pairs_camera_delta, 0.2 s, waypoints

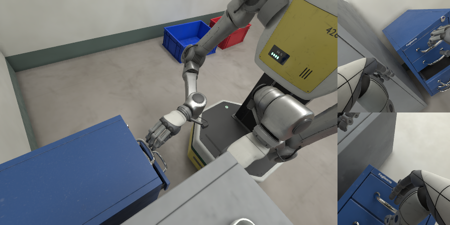R -44 118 663, -62 77 12, -35 -14 -93, 33, tips 15 26 134, 25 77 135, 7 74 135, -12 75 131. L 163 162 558, -13 60 79, 82 -38 42, 104, tips 9 10 133, 25 -112 135, 6 -113 135, -11 -113 131. Camera 1160, 13 -60 -79

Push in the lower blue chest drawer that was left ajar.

R: position x=+36 y=-11 z=+28 rotation rx=+0.0 ry=+0.0 rz=+0.1 grip=+20 thumb thumb_x=-2 thumb_y=-11 thumb_z=+0 index index_x=+0 index_y=+11 index_z=+0 middle middle_x=+0 middle_y=+11 middle_z=+0 ring ring_x=+0 ring_y=+11 ring_z=+0 | L: position x=+0 y=+0 z=+0 rotation rx=+0.0 ry=-0.1 rz=+0.0
